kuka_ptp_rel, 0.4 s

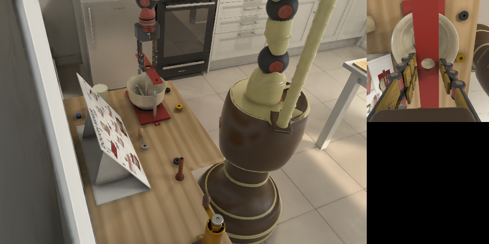R joints -4 7 19 98 0 57 65, 555 37 230, -2 0 -100, -87 -49 2, 39. Torso joints 148. Base. Camera 344 1164 912, 3 -75 -66, -99 -10 7

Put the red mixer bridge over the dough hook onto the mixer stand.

PTP_REL {A1 0.29, A2 0.84, A3 0.40, A4 -0.45, A5 -0.02, A6 -0.99, A7 -0.72}
GRIP(29.8)
